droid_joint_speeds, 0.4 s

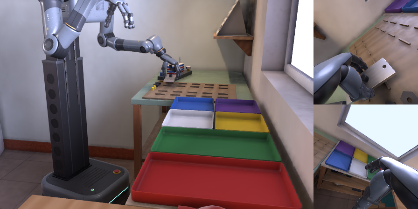R joints 11 18 -3 143 14 -115 20, 454 -246 1162, 0 0 -100, 100 0 0, 96, tips 17 -13 122, 29 106 123, 6 107 125, -18 107 121. L joints -22 14 -15 114 -13 -59 36, 434 286 856, 0 0 -100, -95 -30 0, 50, tips 16 -13 123, 27 -79 125, 6 -80 125, -13 -40 59. Torso joints 786. Base. Camera 1195 -1297 1198, -46 85 -28, 88 48 0

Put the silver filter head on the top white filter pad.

[0.00, 0.00, -0.01, 0.00, -0.01, 0.00, 0.00, 0.00, 0.000, 0.000, 0.000, 0.000, 0.000, 0.000, 0.000, 0.000, 0.000, 0.000, 0.000, 0.000, -0.06, 0.22, 0.15, 0.25, 0.32, -0.11, -0.15, 0.63, 0.000, 0.000, 0.000, 0.000, 0.000, 0.000, 0.000, 0.000, 0.000, 0.000, 0.000, 0.000, 0.002, 0.000, 0.000, 0.000]
